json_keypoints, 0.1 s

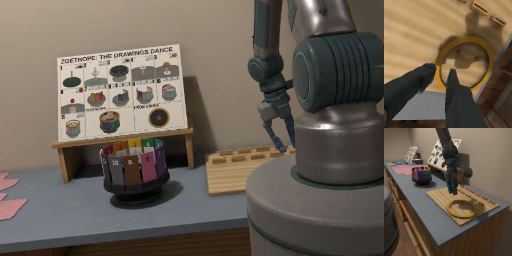R 533 -17 833, 2 -26 -97, 8 -96 26, 24. Base. Camera -696 223 1213, 97 4 -23, 1 -99 -11
{"arm": {"points": [531.3, 13.6, 948.9, 531.6, 3.8, 827.3, 535.1, -38.6, 838.7]}, "base": [0.0, 0.0, 0.000]}

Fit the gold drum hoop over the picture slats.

{"arm": {"points": [530.3, 13.3, 940.3, 530.6, 3.5, 818.7, 534.1, -38.9, 830.1]}, "base": [0.1, 0.1, 0.000]}
